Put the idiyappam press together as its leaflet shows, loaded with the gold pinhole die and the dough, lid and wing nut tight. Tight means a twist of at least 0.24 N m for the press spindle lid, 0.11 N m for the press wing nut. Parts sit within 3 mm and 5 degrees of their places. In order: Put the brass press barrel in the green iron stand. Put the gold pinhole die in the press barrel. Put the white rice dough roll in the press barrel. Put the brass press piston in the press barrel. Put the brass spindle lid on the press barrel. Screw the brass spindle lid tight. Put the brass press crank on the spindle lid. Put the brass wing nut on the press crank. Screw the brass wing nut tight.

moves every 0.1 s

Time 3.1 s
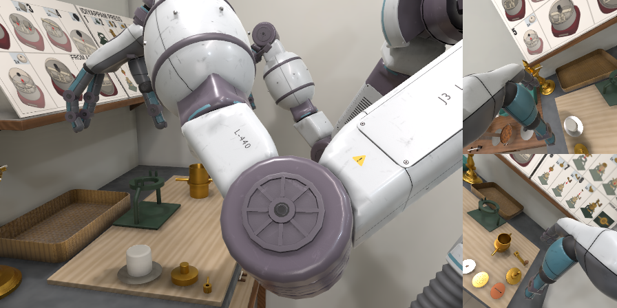C514 R498536564500600500400500501119t521487652i530630654m506630655e580571531 L450526415500600500600500499119t521514652i530370654m506370654e516541332

hold
hold
hold
hold
hold
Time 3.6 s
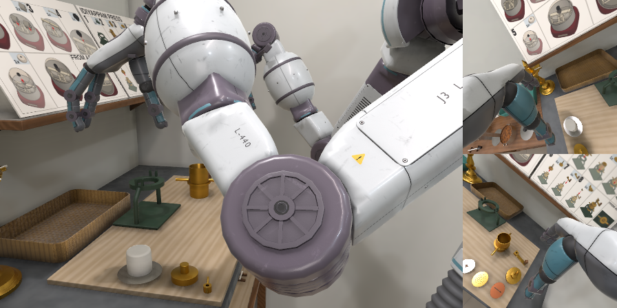C514 R498536565500600500400500501119t521487652i530630654m506630655e580571531 L450526415500600500600500499119t521514652i530370654m506370654e516541332

hold
hold
hold
hold
Ri498500500m500485500
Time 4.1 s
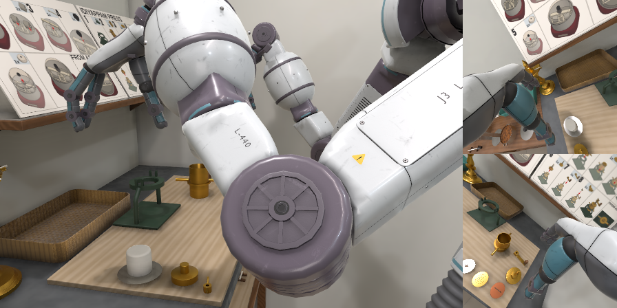C514 R498536565500600500400500501119t521487652i530630654m506630655e580571531 L450526415500600500600500499119t521514652i530370654m506370654e516541332

Ri495500500m500452488
Ri493500499m502431459
Ri494500499m503445442
Rm503474454
hold
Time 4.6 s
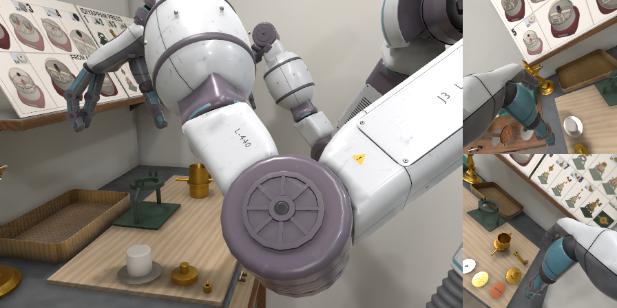C514 R498536565500600500400500501085t521486652i522629653m509555596e580571531 L450526415500600500600500499119t521514652i530370654m506370654e516541332

Rm500499494
Rm500500498
hold
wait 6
R503510495500503500500t500502500i500491502e516506499 L503504511500502500500t500499500i500501500m500502500
R505522489500506500500t500505501i500488502e534511498 L505509523500505500500t500495501i500505501m500505500
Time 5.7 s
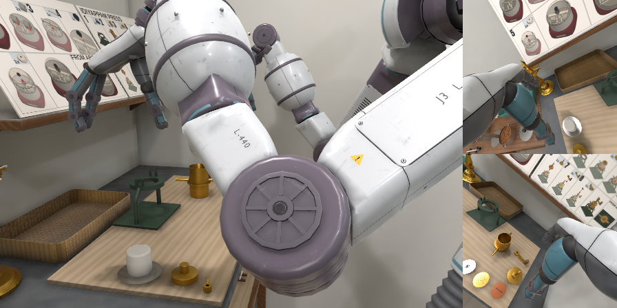C514 R499539563500600500400500503081t522488652i522624654m509555593e582571531 L451527418500600500600500497119t521513652i530372654m506371654e516541333

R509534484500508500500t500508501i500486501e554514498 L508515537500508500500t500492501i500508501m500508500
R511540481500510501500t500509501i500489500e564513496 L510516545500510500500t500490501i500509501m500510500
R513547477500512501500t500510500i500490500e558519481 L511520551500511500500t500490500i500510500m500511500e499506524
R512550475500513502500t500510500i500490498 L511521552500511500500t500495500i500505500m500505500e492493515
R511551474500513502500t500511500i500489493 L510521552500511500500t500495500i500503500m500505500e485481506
